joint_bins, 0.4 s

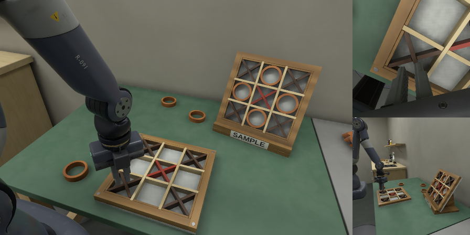R joints 16 27 126 0 27 -62, 311 -69 60, -1 0 -100, 71 -70 -1, 13. Torso joints 525. Base. Camera -3 -308 506, 78 25 -57, 32 -95 2

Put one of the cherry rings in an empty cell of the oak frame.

64 122 129 128 133 192 50 128 128 128 128
